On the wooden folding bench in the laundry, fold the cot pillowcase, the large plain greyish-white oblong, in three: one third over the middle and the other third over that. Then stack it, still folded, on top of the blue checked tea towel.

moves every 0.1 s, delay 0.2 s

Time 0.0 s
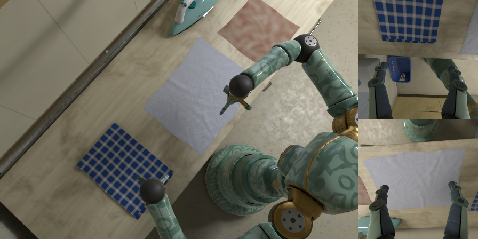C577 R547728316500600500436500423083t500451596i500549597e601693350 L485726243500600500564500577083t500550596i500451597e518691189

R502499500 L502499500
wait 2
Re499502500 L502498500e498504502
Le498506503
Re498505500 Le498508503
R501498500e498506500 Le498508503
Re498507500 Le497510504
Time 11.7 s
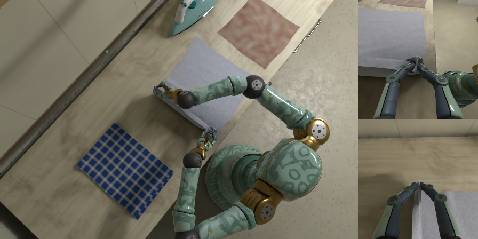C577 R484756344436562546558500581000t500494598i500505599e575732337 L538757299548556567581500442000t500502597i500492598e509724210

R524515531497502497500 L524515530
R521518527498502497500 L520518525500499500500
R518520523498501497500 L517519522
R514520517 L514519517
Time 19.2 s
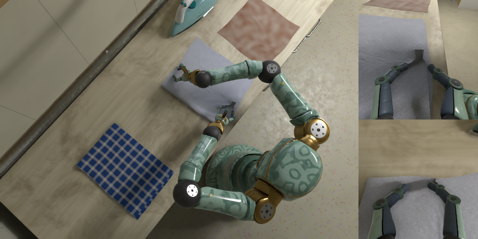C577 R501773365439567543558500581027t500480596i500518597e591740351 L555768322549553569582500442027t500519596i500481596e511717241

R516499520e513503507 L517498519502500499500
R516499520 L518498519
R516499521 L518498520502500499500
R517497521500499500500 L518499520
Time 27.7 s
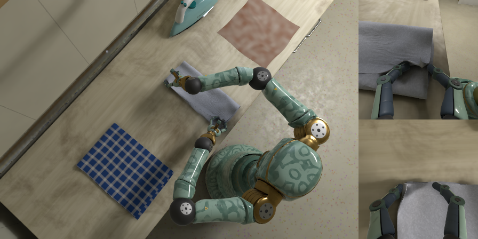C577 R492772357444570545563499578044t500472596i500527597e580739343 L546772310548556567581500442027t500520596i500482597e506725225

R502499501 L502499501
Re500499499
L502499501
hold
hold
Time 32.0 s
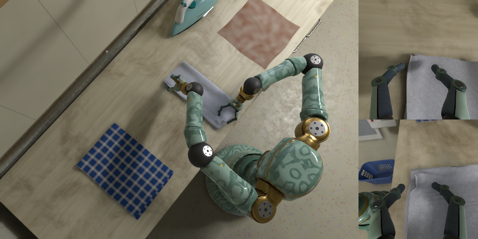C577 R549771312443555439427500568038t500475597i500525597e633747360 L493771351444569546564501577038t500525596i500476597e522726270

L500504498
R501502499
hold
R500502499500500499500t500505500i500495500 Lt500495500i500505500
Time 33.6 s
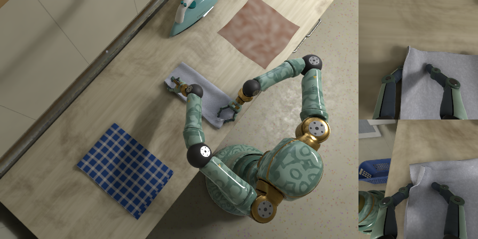C577 R549775312443555439427499568024t500489596i500524597e633748360 L494775351444569546564500577015t500516597i500490597e520730270

Rt500505500 Lt500494500i500506500
Rt500505500 Lt500494499i500506499
Rt500505500 Lt500493499i500507499
Rt500505500 Lt500498499i500508499
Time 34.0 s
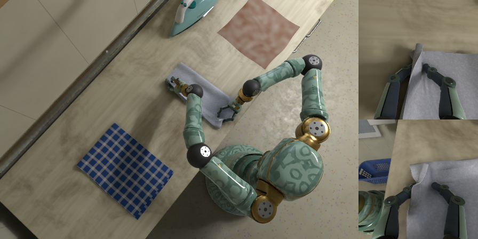C577 R549775312443555439427499568018t500495597i500524597e633748360 L494775351444569546564500577005t500511597i500495598e520730270

Rt500506500 Lt500484492i500522486
Rt500508496i500488498 Lt500471480i500536464
Rt500520484i500467485 Lt500466469i500536445
Rt500527471i500455467 Li500537445
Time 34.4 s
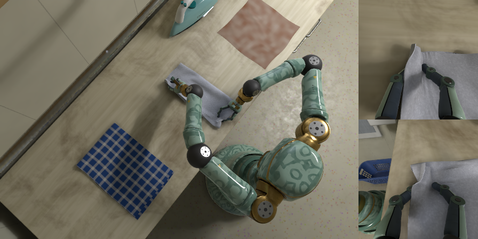C577 R549775312443555439427499568013t500500597i500524597e633748360 L493775351444569546564500577000t500508596i500497598e520730270

Rt500522474i500459463
R501500498t500521477i500459466 Lt500468471i500537447
R500495498 L500495498
R498489497t500523476i500459465 L499489497
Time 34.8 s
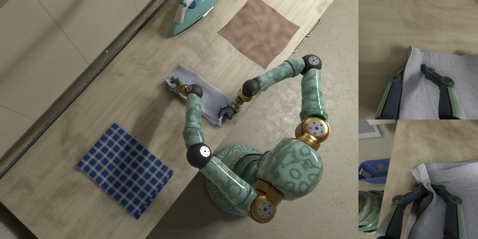C577 R549775312443555439427499568000t500508592i500517594e632748360 L493775351444569546564500577000t500507595i500496597e520730270

R497485497t500522478i500460469 L498484496t500470474i500538452
R497484497t500517485i500465479 L498484496t500475482i500535465
R498490498t500512491i500473488 L499490497t500480489i500529477
Rt500511492i500475489 L500496498t500482490i500527480
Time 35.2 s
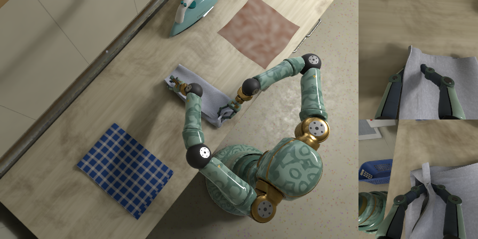C577 R548770312443556439427500568000t500508593i500517595e631746360 L493770351444569546564501577000t500507596i500497597e520727268

hold
R500499498
R501500498
R502504498502498502500
R504508498504496504500
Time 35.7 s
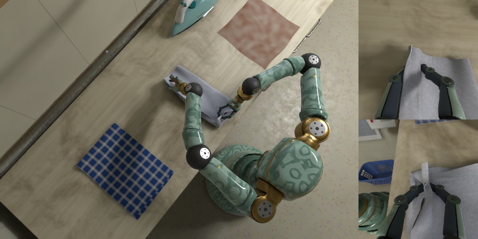C577 R547769312444556439427500568000t500507594i500517596e631746360 L493769351444569546564501577000t500508596i500497597e520727268

R505510499505495505500
R505510499505496504500t500511491
R503506498503498503500t500501497i500482493
R501501498501499501500t500481503i500497499 Lt500480488i500529477
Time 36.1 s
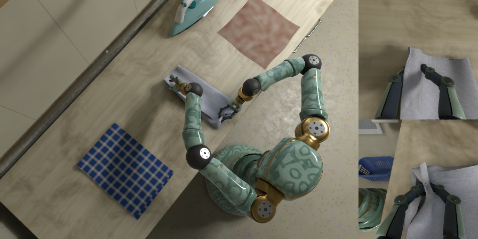C577 R549773312444556439423491563000t500507594i500518596e632748360 L493769351444569546564501577000t500508596i500497597e520727268

Rt500470503i500508501 Lt500477485i500532471
Rt500470501i500512501 Lt500474482i500535465
Rt500482499i500511501 Lt500479488i500530476
Rt500493499i500505500 Lt500482490i500527480
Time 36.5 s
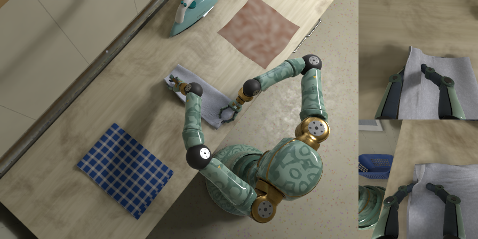C577 R549774312444556439423490562030t500480597i500522597e633748360 L492769351444569546564501577000t500507596i500497597e520727268

hold
hold
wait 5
R496499499502494503500
R492500500505489506500
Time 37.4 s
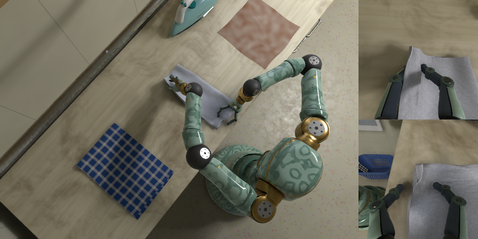C577 R549774312444556439423490562042t500473596i500526597e633748360 L493769351444569546564501577000t500508596i500496598e520727268

R494502500504492505500
R498503499
R500503498
R500503499
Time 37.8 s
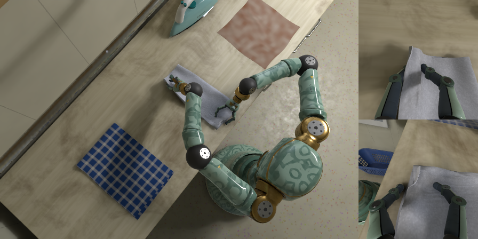C577 R547774312447555436417483553042t500474596i500526597e630750360 L493769351444569546564500577000t500508596i500496598e520727268

Rt500504500i500493499
R500503499501500500500t500516497i500477494
Rt500527490i500463482
R499503499t500499501i500505501
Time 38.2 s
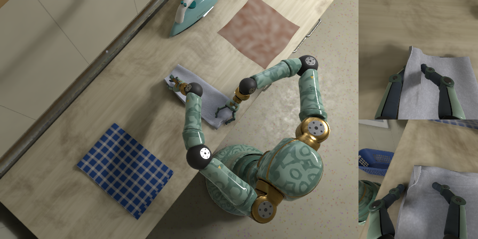C577 R547774312447555435417483553031t500477596i500519596e630750360 L493769351444569546564501577000t500508596i500496598e520727268

hold
Rt500482504i500524506
Rt500483503i500511502
R501501498t500483502i500503500
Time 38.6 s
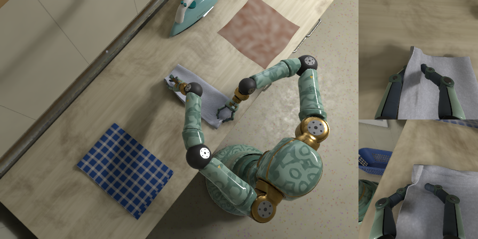C577 R547775312447555436417483553025t500485594i500521596e629750360 L492769351444569546564501577000t500508596i500496598e520727268

Rt500483502i500499500
Rt500483502
Rt500498502i500495500
Rt500511498i500481495
Rt500521492i500468486
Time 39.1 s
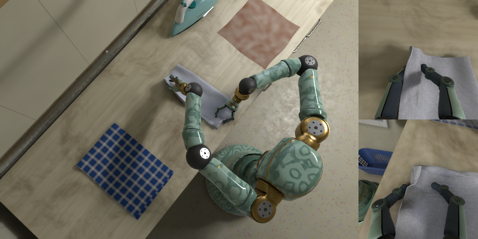C577 R547774312447555436417483553032t500480595i500523597e630750360 L492769351444569546564501577000t500508596i500496598e520727268

Rt500496501i500503501
hold
Rt500484504i500519505
Rt500485503i500509501
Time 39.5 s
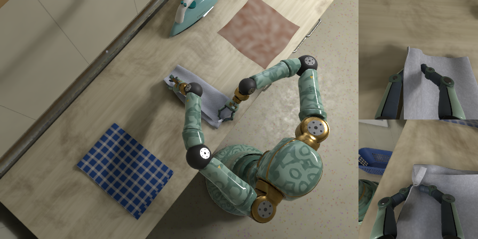C577 R547775312447555436417483553014t500488594i500513596e630750360 L492769351444569546564500577000t500508596i500496598e520727268

R501501498t500488503i500499500
R501502498t500489503i500497500
Rt500498502i500495500
Rt500498501i500498499
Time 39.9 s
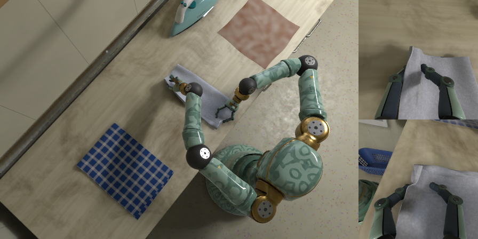C577 R547775312447555436417483554024t500485595i500520597e630750360 L492769351444569546564501577000t500508596i500496598e520727268

Rt500509498i500484495
R500503498t500519491i500470483
Rt500526484i500465473
Rt500490504i500511505
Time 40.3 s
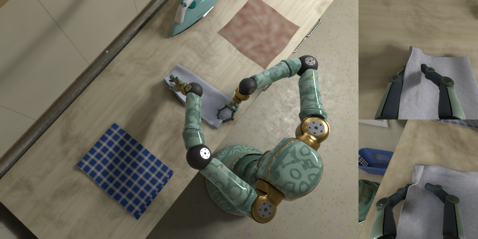C577 R547775312447555436417483553010t500490594i500510594e630750360 L493769351444569546564501577000t500508596i500496598e520727268

Rt500491505i500510506
Rt500490505i500511506
Rt500497504i500500502
Rt500500503i500494500
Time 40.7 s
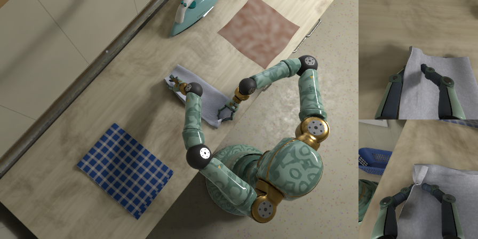C577 R547775312447555436417483553010t500493594i500513597e630750360 L493769351444569546564501577000t500508596i500496598e520727268

Rt500501502i500492499
Rt500502501i500492499
Rt500503501i500492499
Ri500492499
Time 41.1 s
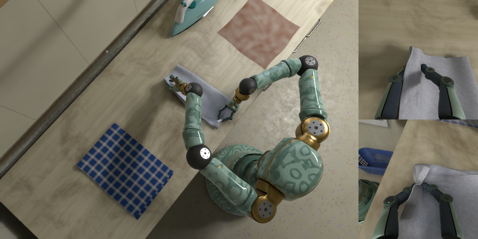C577 R547775312447555436417483553002t500496596i500509598e630750360 L493769351444569546564501577000t500508596i500496598e520727268

Rt500504501i500491499
Rt500505500i500495498
Rt500508496i500481491
Rt500522484i500463470
Rt500529471i500457448
Rt500531467i500458442
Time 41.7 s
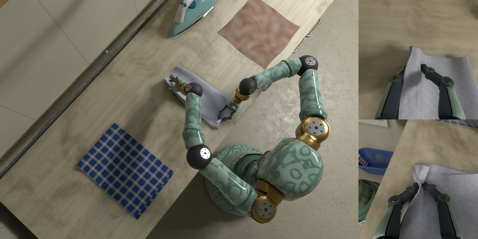C577 R547775312447555436417483553000t500498596i500508599e630750360 L492769351444569546564500577000t500508596i500496598e520727268

R500501499500500499500
R499496499498503497500t500530468i500458443
R499490499496507494500t500530469
R499485498495508493500t500528473i500457449
R499485498495508494500t500523481i500459462
R500490498497505496500t500518488i500464475
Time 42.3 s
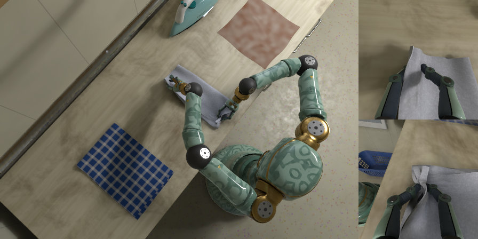C577 R547773312446556437420490559000t500499595i500509598e629748360 L492769351444569546564501577000t500508596i500496598e520727268

Rt500516490i500467478
Ri500467478
Ri500467477
R499498498 L500498497
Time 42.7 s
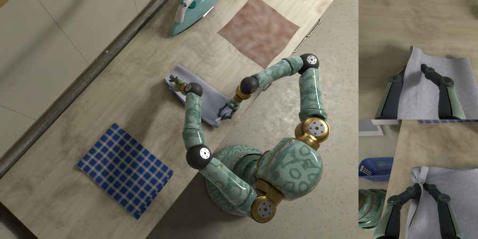C577 R546769312445556438423496564000t500498596i500509599e629747360 L493769351444569546564501577000t500508596i500496598e520727268

R496491494499500501500 L496491493
R492483490 L492483489501500501500
R489478486499501501500e484489501 L489478486
R488476486e482486500 L488476484501501501500e495488486
R490477487499501501500e483488499 L489477485501501501500e496488487
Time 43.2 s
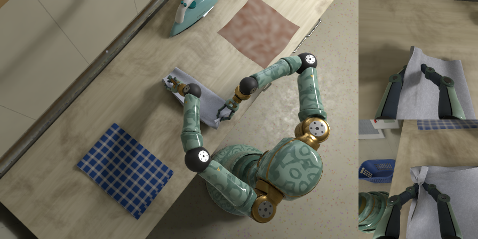C577 R543763309444555437424496564000t500498596i500509599e625744360 L489763347444568546564501577000t500508596i500496598e518724264

R492481489 L491481488501501501500
R495489493499500500500 L495489493
hold
hold
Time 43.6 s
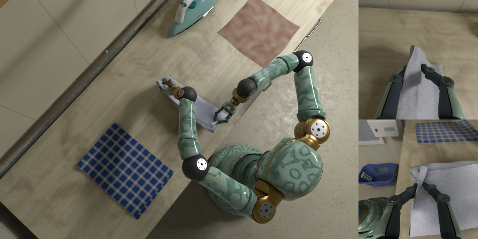C577 R540756305444553437424496565000t500498596i500509599e620740360 L485756343444567548565500576000t500508596i500496598e516720259

hold
hold
hold
L501500499
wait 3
R495489493500500501500 L495489492501500501500
R489478486499501501500 L488478484501501502500
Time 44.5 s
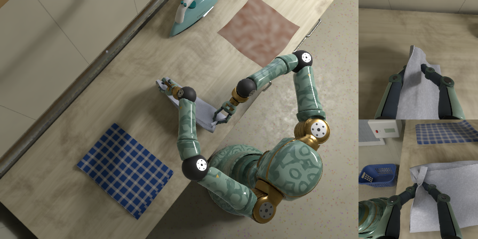C577 R540756305444553437424497565000t500498596i500509599e620740360 L485756343444567548565500576000t500508596i500496598e516720259

R482470479498501501500 L481470476502501502500
R476468474498501502500 L476468471503501502500
R471476468497502502500e462481487 L470475465503502503500e491494470
R468487463496502502500e460483484 L466486460503502504500
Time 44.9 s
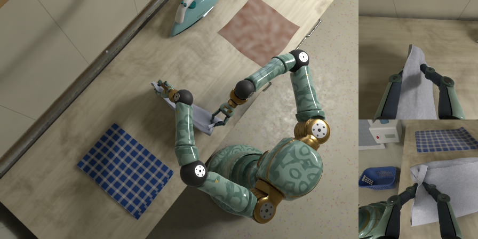C577 R534746299442551436425497566000t500498596i500509599e609734358 L479746336442565550566500575000t500508596i500496598e514716250

R466495461496502503500 L464494458504502504500
R465498461496502503500 L463498458504502504500
R465499462496502503500 L463499458503503504500
R465500462496502503500 L463499458503503504500e494512471
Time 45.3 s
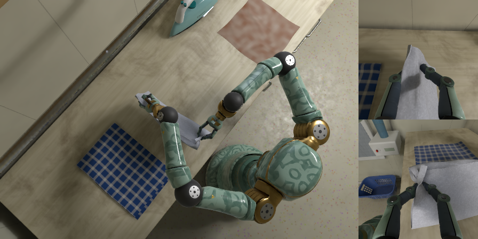C577 R519741283439545435427498568000t500498596i500509599e592728349 L464741320441559555568500573000t500508596i500496598e509718233

R466500462496502503500 L463499458504502504500e496512474
R467501462496502503500 L464500458504502503500e496514479
R468507464497502503500 L466507461503502503500e496517484
R471515468497501502500 L469515465
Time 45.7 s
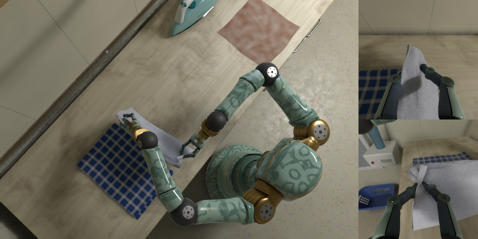C577 R504741267436539434428499570000t500498596i500509599e576725336 L447741302440553560571500571000t500508596i500497598e507724221

R476524473498501502500 L474524470501501502500
R481530477e481517474 L479531475501501502500
R484532479499501501500e483520475 L482531478e499512499
R485531481e486525476 L483529479e496520502
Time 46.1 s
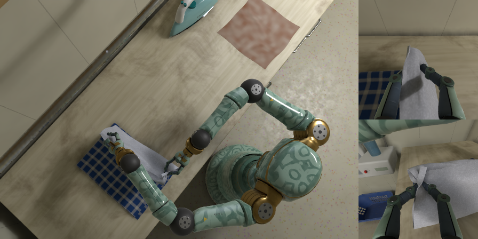C577 R491749254433535434430500571000t500498596i500509599e566731323 L434749287440549563572500569000t500508596i500497598e506732216

R486528483e487527476 L485524482
R488524484e490525477 L487523483
R491521487e493524480 L490519486
R493518489500500500500i500467478e495524482 L492517488
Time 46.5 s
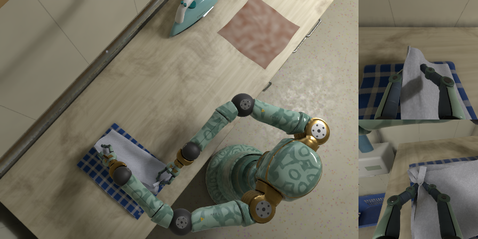C577 R483762246433534434430500571000t500498596i500509599e560741313 L426762279440549563572500569000t500508596i500497598e505740216

R495516491t500509494i500477486e495522483 L493514490t500489494i500517488
R496513492t500491500i500498496 L495511492t500505499i500497497
Rt500479501i500514498 L499506496t500516500i500481499
R502501498t500478500i500518498 Lt500518501i500478500
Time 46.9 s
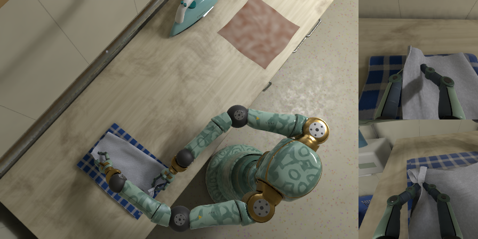C577 R479770241433534434430500571000t500498596i500509599e559747307 L421768274440549563572500569000t500508596i500496598e504744218

Rt500484500i500517500
Rt500494500i500508500 Lt500505500i500491500
Rt500499500 Lt500501500i500497500
Rt500501500
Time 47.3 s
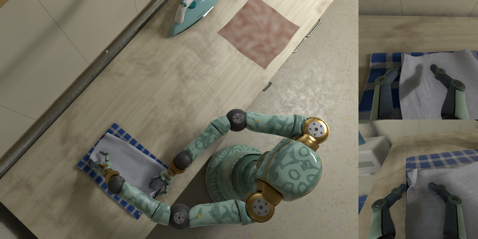C577 R478772240433534434430500571038t500475596i500523597e559750305 L420770273440549563572501569037t500525596i500477597e504745218

R504498501
R506498502 L504497501
L505496502
R504498500 L504497501
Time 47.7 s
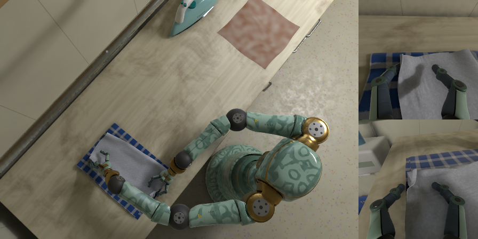C577 R479772241433534434430500571039t500475596i500525597e559749306 L421770273440549563572501569039t500525596i500475597e504745218

hold
hold
R509500494e499499499 L499499492501500501500
R514500488e499497499 L494499484502500502500
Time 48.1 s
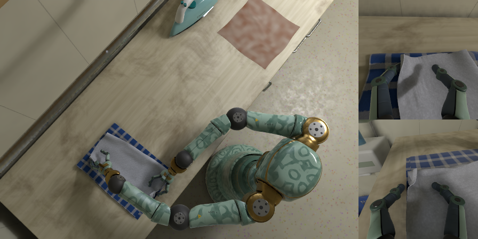C577 R479771241433534434430500571039t500475596i500525597e559749306 L421770273440549563572501569039t500525596i500475597e504745218

R517500485e500503500 L493498479503500503500
R518499486e501513501 L495498479
R517493490 L497493479501500501500
R516487495 L500487480501500501500
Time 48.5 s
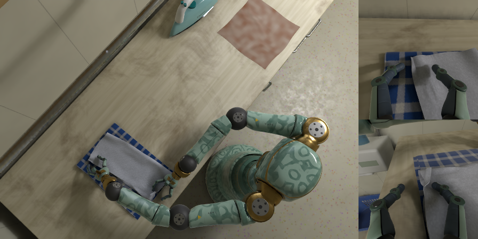C577 R484772235433534434430500571039t500475596i500525597e559750307 L417770265438545565572500569039t500525596i500475597e505747218

R515479501 L505479482
R516473505 L510474484
R518471511 L513471485
R520472516e506484522 L514471486
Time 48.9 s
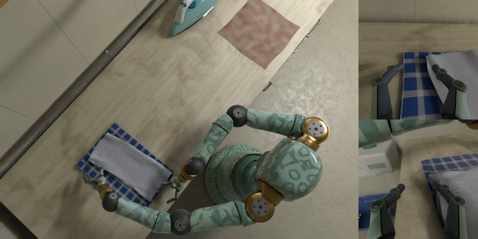C577 R490764235433534434430500571039t500475596i500525597e560750311 L418762257438544565572500569039t500525596i500475597e506744211

R523474521e509484526 L514472487
R525476524e512486528 L514474487
R526478527 L514476488
R527481528 L514479489
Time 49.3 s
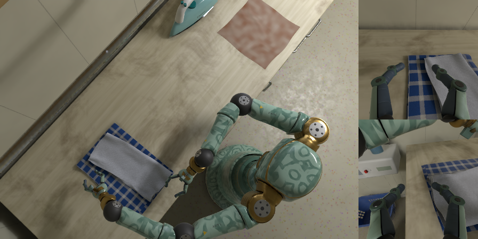C577 R497754242433534434430500571039t500475596i500525597e563745320 L422752252438544565572500569039t500525596i500475597e508741204

R525487526 L512483491
R520491521 L510488493
R512495512 L506493496
hold
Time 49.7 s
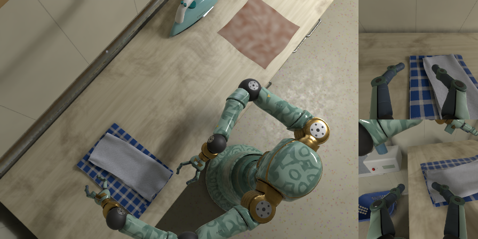C577 R508747254433534434430500571039t500475596i500525597e572742335 L427744247438544565572500569039t500525596i500475597e512738196

hold
hold
hold
hold
R501500500
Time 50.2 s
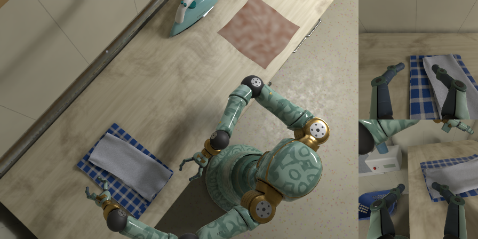C577 R509746255433534434430500571039t500475596i500525597e573741336 L427744247438544565572500569039t500525596i500475597e512738196

R500500500 L502499501
hold
hold
hold
hold
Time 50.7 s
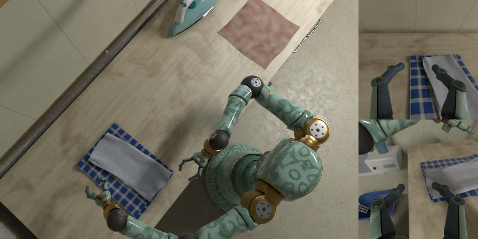C577 R509747255433534434430500571039t500475596i500525597e573741335 L427744247438544565572500569039t500525596i500475597e512738196

hold
hold
hold
hold
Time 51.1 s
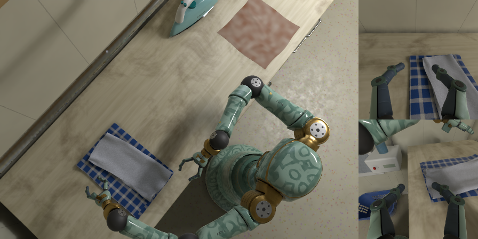C577 R509747255433534434430500571039t500475596i500525597e573741335 L427744247438544565572500569039t500525596i500475597e512738196

hold
hold
hold
hold
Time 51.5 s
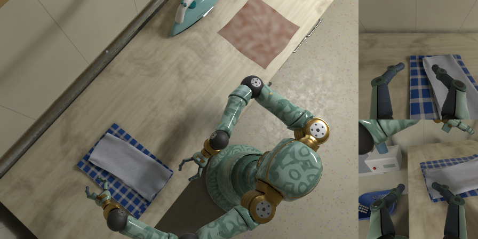C577 R509747255433534434430500571039t500475596i500525597e573741335 L427744247438544565572500569039t500525596i500475597e512738196

done
